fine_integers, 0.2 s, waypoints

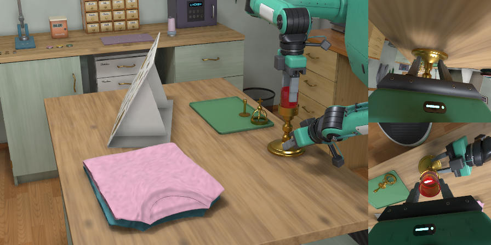R 398 250 175, 0 0 -100, -17 98 0, 50. L 381 282 33, 36 -71 -61, 89 45 0, 45. Camera 640 1604 646, 4 -92 -38, -100 -4 -2
39808,24987,17494,-2748,31288,49,5015,38077,28215,3269,11961,19510,-5893,4519

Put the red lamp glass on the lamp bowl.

39840,24973,17100,-2747,31287,1,4523,38073,28295,2577,12037,19624,-5826,4502
